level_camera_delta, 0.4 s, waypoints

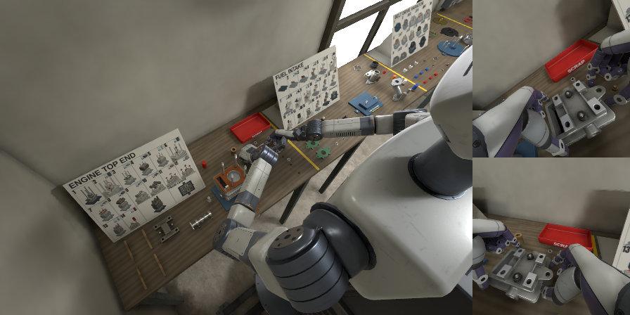R 167 913 636, -47 82 -33, -58 0 81, 23, tips 15 21 124, 15 74 125, 6 43 74, -10 40 66, -22 39 59. L 70 908 565, 7 100 5, 58 1 -81, 66, tips 15 8 124, 15 -102 125, 6 -44 74, -10 -40 66, -21 -39 59. Base. Camera 950, 0 84 54, 100 0 0

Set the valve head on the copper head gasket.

R500500500500500500495t500504500i500497500m500500500r500500501l500500500 L500500501500500500491t500494500i500506500m500500500r500500500l500500500 B500500500
